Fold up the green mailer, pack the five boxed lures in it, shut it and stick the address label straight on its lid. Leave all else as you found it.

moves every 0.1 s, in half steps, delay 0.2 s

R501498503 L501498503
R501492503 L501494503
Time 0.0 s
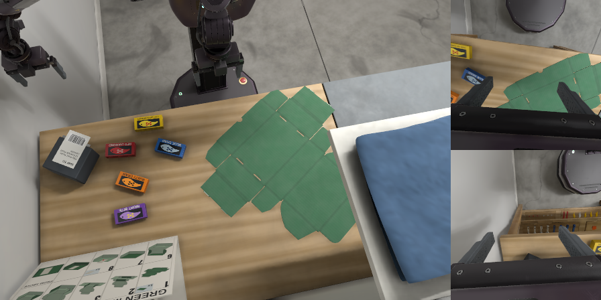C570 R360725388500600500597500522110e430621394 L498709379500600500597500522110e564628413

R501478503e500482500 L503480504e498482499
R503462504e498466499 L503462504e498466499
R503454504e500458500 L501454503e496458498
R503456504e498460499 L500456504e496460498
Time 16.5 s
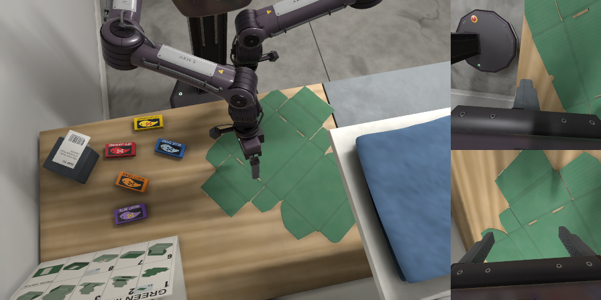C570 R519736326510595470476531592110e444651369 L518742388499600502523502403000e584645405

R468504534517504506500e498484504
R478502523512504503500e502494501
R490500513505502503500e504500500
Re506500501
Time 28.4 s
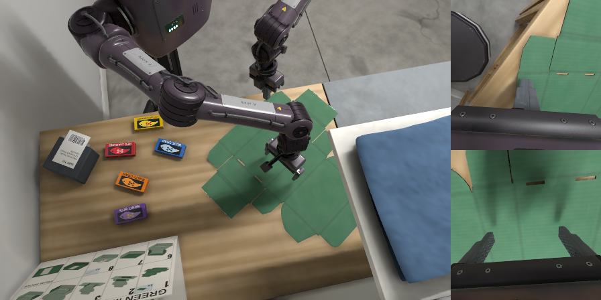C570 R549759325501600499432502573110e480664338 L535754384509598485570483430000e572654441

R495516502500500500500 L435520474519502511500
R495516502 L462524482510502507500
R496514503 L486524491503502504500
L500516500
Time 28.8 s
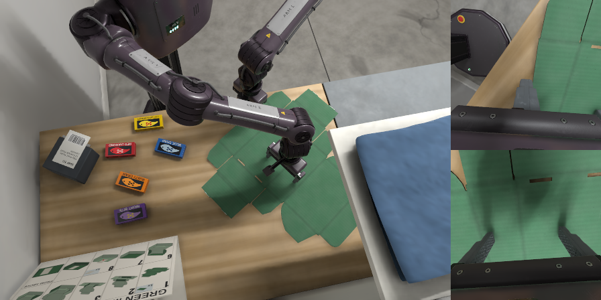C570 R550763325500600499431501573110e481666339 L521759378499600501569501428000e566659426

hold
hold
hold
L500506500499500497500
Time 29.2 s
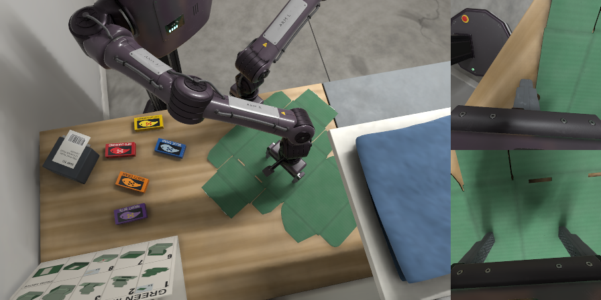C570 R550763325500600500431500573110e481667340 L520762377498600501569502427000e566660425

R497508501 L504512497497500496500
L507510494497500496500
L511502492497500496500
L509498491495500496500
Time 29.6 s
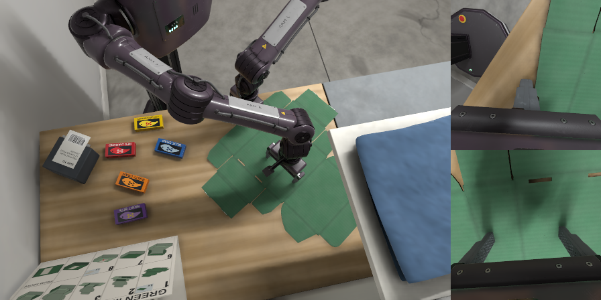C570 R550763325500600500431500573110e481667340 L521763377501600500569500427000e566661425

L505498494494500495500
L505492494489500490500
L506486492483500485500
L507482490478498481500
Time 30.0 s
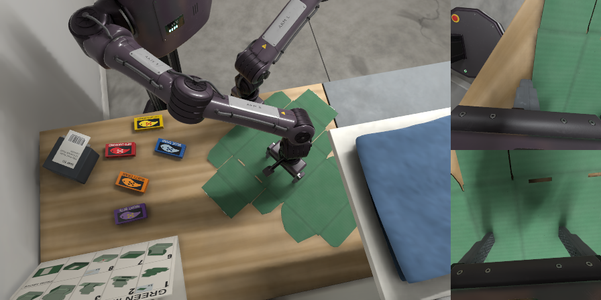C570 R550763325500600500432500573110e481667340 L522763376505600495568493427000e566660425

L508478488475498477500e493478492
Re500500504 L510474487475500477500
L512474484477500478500
L516472481479500479500
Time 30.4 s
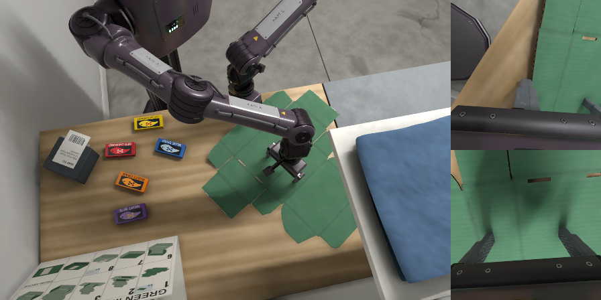C570 R550763325500600500431500573110e482666340 L524759374520596479566471431000e564656423

L517472477480500482500
L519474474483498485500
L521476475488498488500
L525478472489500490500
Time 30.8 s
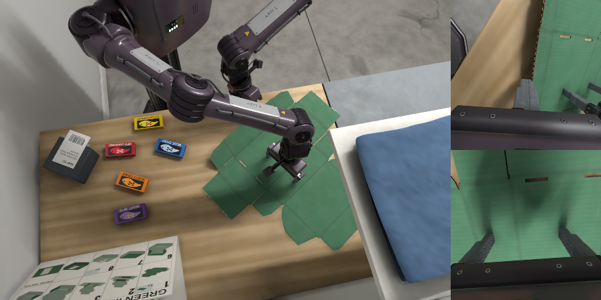C570 R550763325500600500431500573110e482666340 L527754370532589466561454436000e562654420

L526482468490500493500
L528486469
L528490469
L527496471505500503500
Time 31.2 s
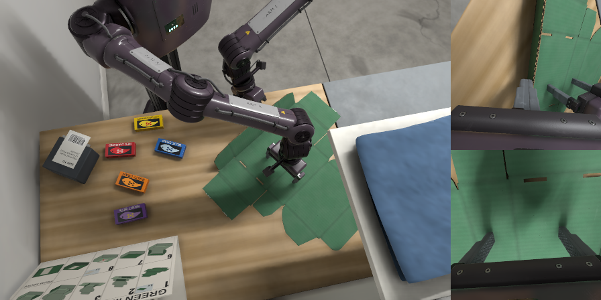C570 R550763325500600500431500573110e482666340 L532750365536585462559448438000e562652422

L528502474510500511500
L533506478509500522500
L539510483506500529500e534508558
L540512490503502535500
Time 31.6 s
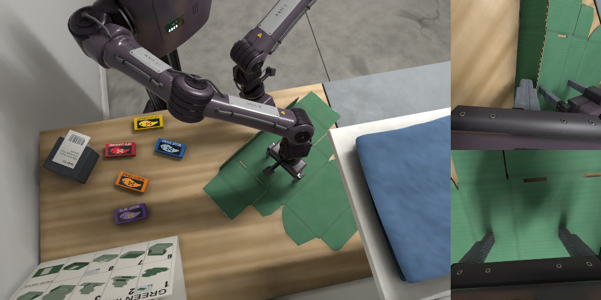C570 R550763325500600500431500573110e482666340 L538750359527590466563457435000e566652428

L537516498502502534500
R496510503 L532518502502502532500
R496514503 L526518506505504527500
L517514506503504517500
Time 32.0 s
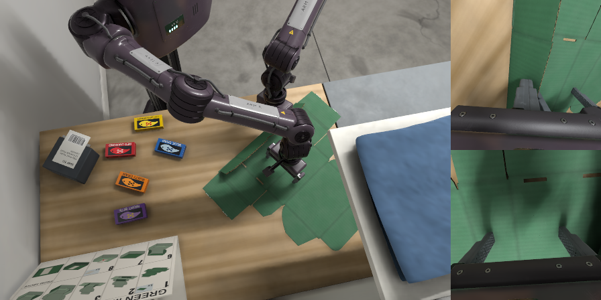C570 R550763325500600500432500573110e481666340 L545753357502595468570476433000e573656440

L510506507500500509500
L502494519
L493484532500498496500
L485480546498498490500
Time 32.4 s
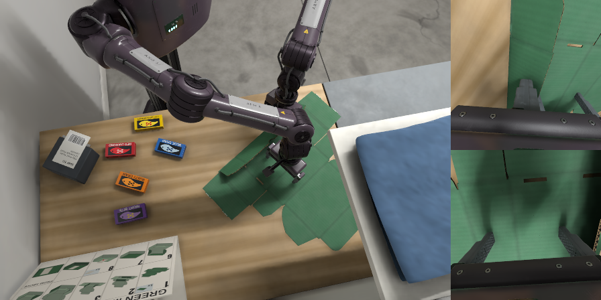C570 R550763325500600500432500573110e482666340 L547753359493595469571483432000e574657445

L479484559498496486500e505484531
L480500575499496479500e504488529
L490516586500496476500e504496529
L517524581500498478500e506506543
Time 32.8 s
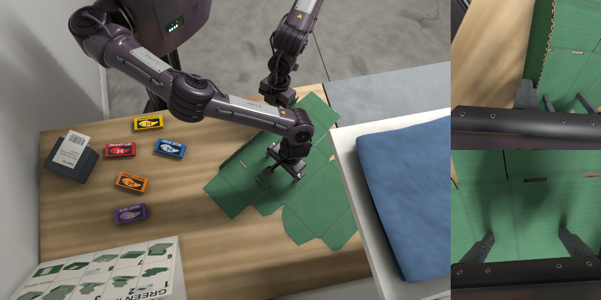C570 R550763325500600500432500573110e482666340 L543751372504594467570474434000e575654452

L544530570500498482500e506510556
L554544559500498487500e507528561
L549552546500500491500e505548564
L529536527e503534541
